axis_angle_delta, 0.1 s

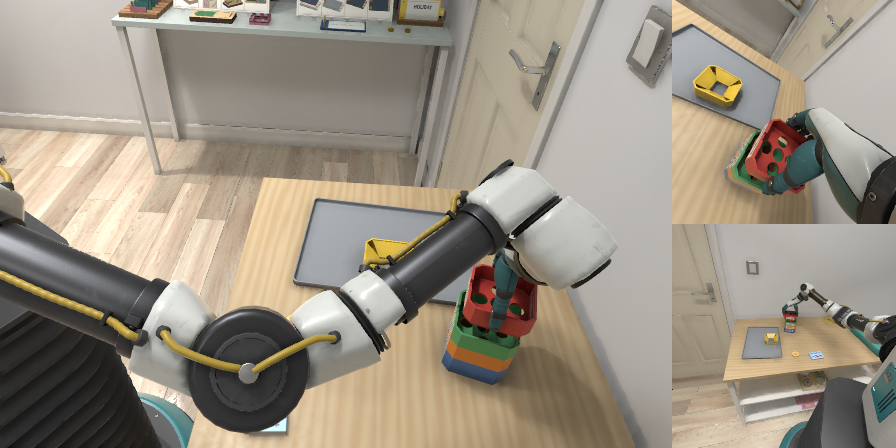R 482 -626 141, 0 0 -100, 97 26 0, 88, tips 15 -6 125, 21 97 126, 4 97 125, -12 96 122, -28 93 108. Base. Camera -10 -652 632, 64 40 -66, 56 -83 4

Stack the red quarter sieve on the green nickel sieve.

position: -0.1 -0.2 0.0; rotation: -0.76 0.22 0.62 0.7; gripper: 7.2; thumb: -0.1 3.2 0.2; index: 0.0 -1.7 0.2; middle: 0.0 -1.2 0.0; ring: 0.1 -0.6 0.0; little: 0.0 0.0 0.0
base: 0.0 0.0 0.0
